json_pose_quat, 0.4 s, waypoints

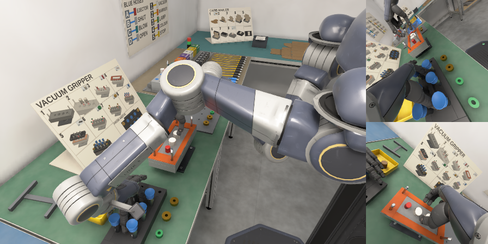R 490 14 939, 0 0 -100, 100 7 0, 35, tips 15 22 125, 24 72 125, 6 72 125, -10 40 66, -22 39 60. L 483 282 847, -3 -4 -100, -11 99 -3, 96, tips 17 1 125, 20 -91 126, 5 -153 102, -18 -145 97, -38 -123 85. Base. Camera 210 572 1411, 32 -75 -57, -92 -40 0
{"right": {"position": [0.490, 0.014, 0.939], "rotation": [0.001, -0.682, -0.731, 0.000], "gripper": 0.035, "thumb": [0.015, 0.022, 0.125], "index": [0.024, 0.072, 0.125], "middle": [0.006, 0.072, 0.125], "ring": [-0.010, 0.040, 0.066], "little": [-0.022, 0.039, 0.060]}, "left": {"position": [0.483, 0.282, 0.847], "rotation": [0.016, 0.053, -0.998, 0.018], "gripper": 0.096, "thumb": [0.017, 0.001, 0.125], "index": [0.020, -0.091, 0.126], "middle": [0.005, -0.153, 0.102], "ring": [-0.018, -0.145, 0.097], "little": [-0.038, -0.123, 0.085]}, "base": [0.000, 0.000, 0.000]}

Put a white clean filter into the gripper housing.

{"right": {"position": [0.493, 0.006, 0.979], "rotation": [0.001, -0.669, -0.743, 0.000], "middle": [0.007, 0.072, 0.125], "ring": [-0.010, 0.040, 0.065], "little": [-0.021, 0.039, 0.059]}, "left": {"gripper": 0.093, "thumb": [0.018, -0.010, 0.127], "index": [0.020, -0.080, 0.126], "ring": [-0.018, -0.145, 0.098]}}
